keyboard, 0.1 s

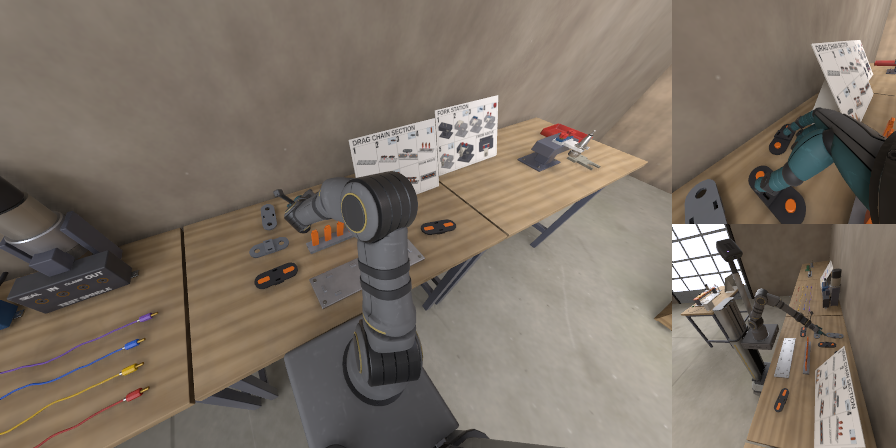R -132 538 590, -55 64 54, 69 -3 73, 48, tips 13 -2 104, 13 81 105, 5 37 62. Base. Head -26 49. Camera 685, 0 75 66, 100 0 0

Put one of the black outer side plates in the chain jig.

> f14 w1 e4 j1
